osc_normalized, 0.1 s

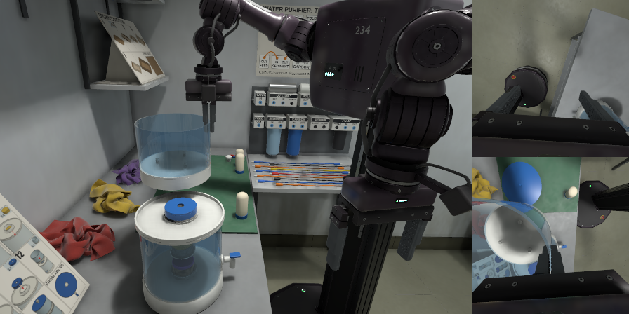R 434 -155 1134, -1 0 -100, -90 43 1, 3. L 383 299 1047, 0 0 -100, 94 -33 0, 110. Base. Camera 726 469 1322, -48 -80 -36, -86 50 3

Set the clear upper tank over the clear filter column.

[0.038, 0.139, 0.035, 0.002, -0.001, 0.006, 1.00, 0.000, 0.000, 0.000, 0.000, 0.000, 0.000, -1.00, 0.000, 0.000, 0.000]
